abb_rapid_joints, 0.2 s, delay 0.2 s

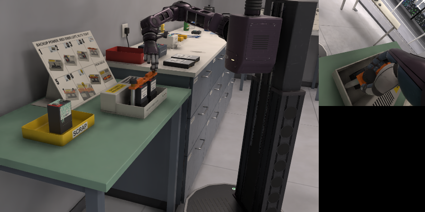R joints 113 62 -118 114 124 -52 -50, 411 -157 146, 0 -1 -100, 5 100 -1, 35, tips 13 15 104, 19 63 105, 5 63 105, -9 34 55, -18 33 50. Torso joints 629. Base. Camera 677 1200 484, -20 -91 -35, -98 20 4
MoveAbsJ [113.1,62.4,-118.3,114.1,124.4,-52.4,-50.4], vmax, fine, tool0;
g_MoveTo 35.3;
Set_thumb [12.5,15.1,104.4];
Set_index [19.4,62.6,105.2];
Set_middle [5.3,63.4,105.1];
Set_ring [-8.6,33.7,55.3];
Set_little [-17.9,32.8,49.8];
Set_torso [629.2];
Set_base [0.0,0.0,0.0];

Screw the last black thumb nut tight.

MoveAbsJ [106.9,49.2,-113.8,97.8,137.3,-79.0,-95.7], vmax, fine, tool0;
g_MoveTo 34.9;
Set_thumb [12.2,15.1,104.4];
Set_index [19.4,62.5,105.2];
Set_middle [4.6,63.5,105.1];
Set_ring [-8.6,33.6,55.4];
Set_little [-17.9,33.0,49.6];
Set_torso [630.5];
Set_base [-0.1,-0.2,0.0];
